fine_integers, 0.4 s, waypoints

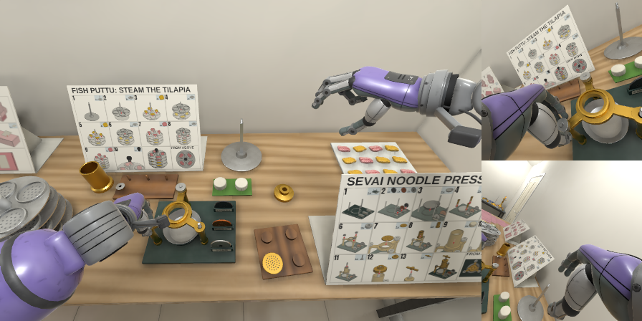R 449 -183 362, 32 38 -87, 56 66 50, 60, tips 15 10 124, 24 85 125, 7 85 125, -10 40 66. L 335 230 123, 0 0 -100, -93 -38 0, 23, tips 15 -28 125, 24 -64 126, 6 -66 126, -10 -40 66. Base. Head 0 48. Camera 98 0 621, 67 0 -74, 0 -100 0
44923,-18282,36237,9898,26986,7261,5991,1505,973,12441,2385,8464,12550,654,8464,12544,-1001,4003,6605,33491,23032,12279,-26079,17513,-68,2265,1517,-2768,12468,2416,-6446,12590,638,-6620,12611,-999,-4008,6565,0,0,0,-8,8384

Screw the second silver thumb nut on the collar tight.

44910,-18296,36217,9902,26988,7269,5945,1504,972,12440,2388,8481,12550,657,8468,12541,-1001,4026,6569,33273,23000,12079,-17815,25939,143,325,1820,-6008,11027,2185,-5019,11912,522,-4966,11695,-999,-4013,6135,4,2,0,-8,8371
